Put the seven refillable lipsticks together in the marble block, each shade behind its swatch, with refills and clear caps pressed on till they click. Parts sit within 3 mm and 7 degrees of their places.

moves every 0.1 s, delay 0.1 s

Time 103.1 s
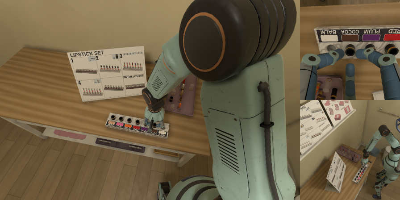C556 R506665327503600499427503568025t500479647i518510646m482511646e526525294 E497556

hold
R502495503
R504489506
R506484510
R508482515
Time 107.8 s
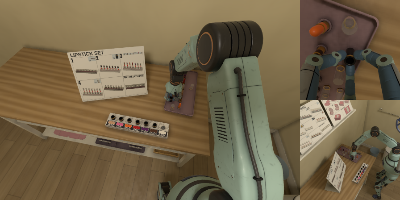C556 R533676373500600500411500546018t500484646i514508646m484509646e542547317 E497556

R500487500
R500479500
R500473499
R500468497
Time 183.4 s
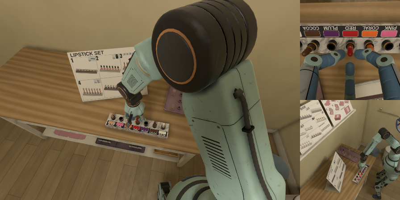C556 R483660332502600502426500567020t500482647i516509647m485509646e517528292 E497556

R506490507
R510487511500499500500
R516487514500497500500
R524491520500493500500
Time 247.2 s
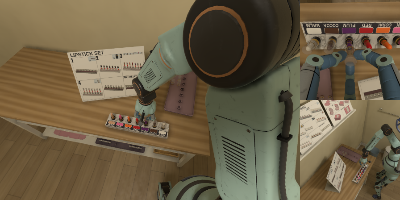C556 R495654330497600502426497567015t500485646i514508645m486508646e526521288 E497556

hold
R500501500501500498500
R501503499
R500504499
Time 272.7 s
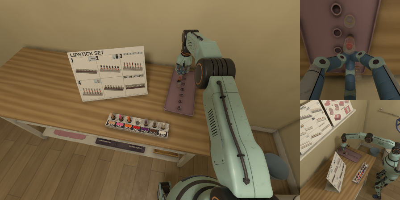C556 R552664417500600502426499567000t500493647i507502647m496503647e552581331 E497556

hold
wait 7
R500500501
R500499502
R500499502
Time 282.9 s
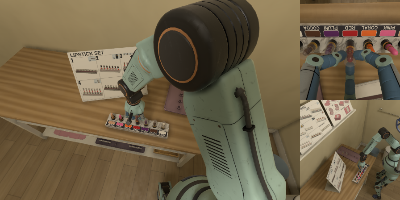C556 R483659332500600500426501567016t500485646i513508646m486508646e517528292 E497556

hold
R500502500
R501504500
R501504500
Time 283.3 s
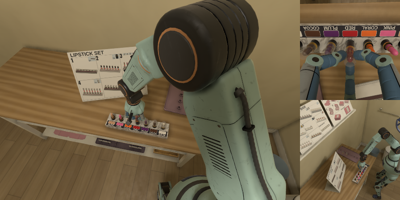C556 R483660332500600500426501567016t500485646i513508646m486508646e517528292 E497556

R500503500
R500504500
R500504500
R500504500
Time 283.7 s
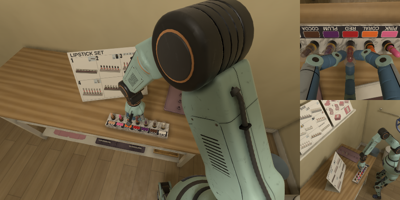C556 R483661332500600500426501567016t500485646i513508646m486508646e517529293 E497556

R500504500
R500504500
R500504500
R500504500
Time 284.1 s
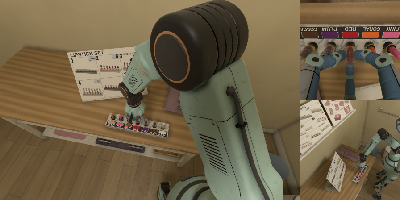C556 R483663332500600500426501567016t500485646i513508646m486508646e516530294 E497556

R500504500
R500504500
R500504500
Rt499511495i488492494m514493493
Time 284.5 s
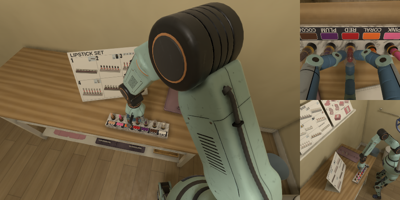C556 R483665332500600500426501567016t500485646i513508646m486508646e516531295 E497556

R500500500t499512494i486491492m515492491
Rt499513494m516491491
Ri485491491
hold
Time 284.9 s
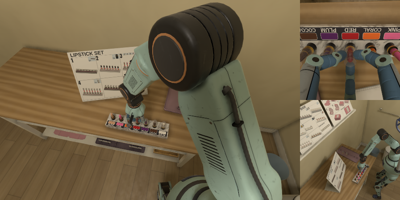C556 R483665332500600500426501567015t500485646i514507646m486508646e516531295 E497556

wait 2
Rt500509496i489494494m511493494
Rt500503499i497498499m503498499
Rt500499500i501501500m499501500
Rt500497500i503502500m497502500
Rt500494500i504503500m496503500
Rt500492500i507504500m493504500
Ri505503500m495502500
hold
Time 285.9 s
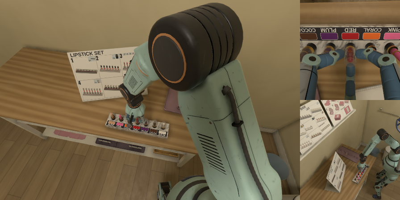C556 R483665332500600500426501567027t500479646i518510646m482511646e516531295 E497556

Rt500499500
R500499500
R500498500
R500495500
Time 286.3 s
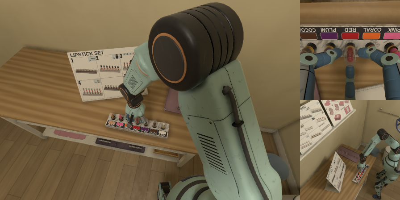C556 R483665332500600500426501567033t500475646i521512646m479512646e516531295 E497556

R500493500
R500489500
R500487500
R500488500
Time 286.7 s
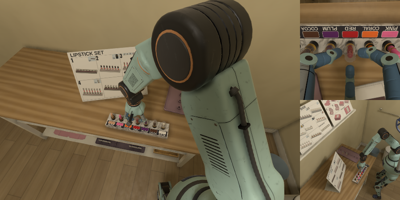C556 R483661332500600500426500567033t500475646i521512646m479512646e517529293 E497556

R500490500
R500494500
hold
hold
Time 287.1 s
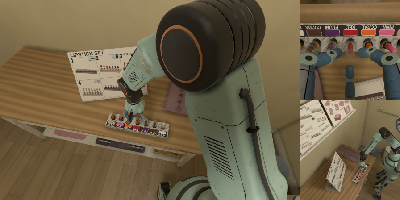C556 R483657332500600500426501567033t500475646i521512646m479512646e518527291 E497556

R504497504
R508494508
R513492512500499500500
R518492516
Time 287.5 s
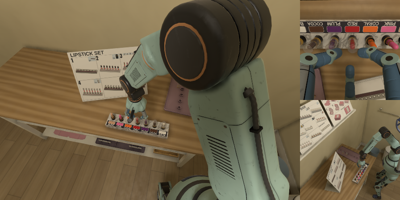C556 R486656335500600500425501567033t500475646i521512646m479512646e520526291 E497556

R525495520500498500500
R532498524
R535499526501498500500
R535499526501497499500
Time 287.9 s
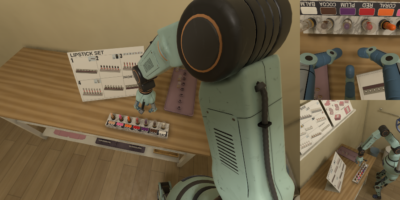C556 R497654344500600500424500565033t500475646i521512646m479512646e526526294 E497556

R535499525500497499500
R535499525500497500500
R535499526500497500500
R534499526500497499500
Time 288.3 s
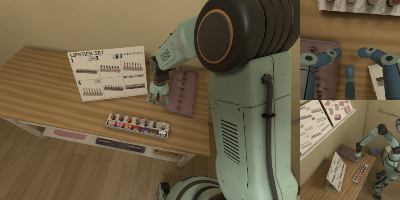C556 R513653355500600500421500561033t500475646i521512646m479512646e533527299 E497556

R534499527500497499500
R533500527501497500500
R533500528501497500500
R533500528500497499500
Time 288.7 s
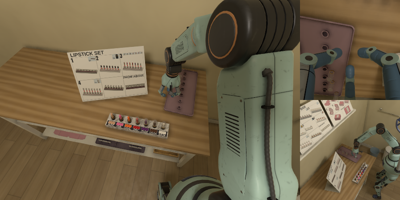C556 R527653367500600500418500557033t500475646i521512646m479512646e540530304 E497556

R533500528500496499500
R532501528501496500500
R530501529501497500500
R527501531500497500500
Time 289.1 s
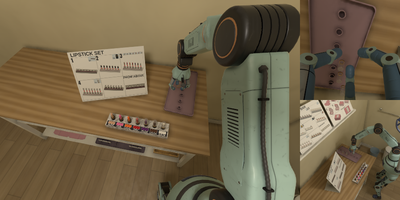C556 R542653379500600500415500553033t500475646i521512646m479512646e546536310 E497556

R518502534
R509503537
R503506537501500499500
R500510532
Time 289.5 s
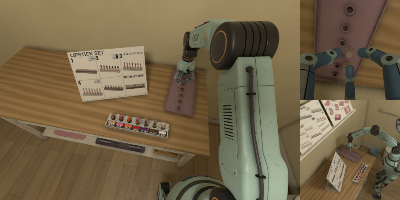C556 R548654395500600499414500551033t500475646i521512646m479512646e550547318 E497556

R499516521
R500521509
R500520502
R500515501
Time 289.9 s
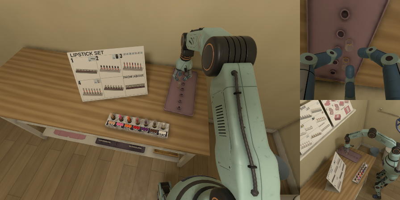C556 R548661402500600499414501551033t500475646i521512646m479512646e550559325 E497556

R500508500
hold
hold
R500504500
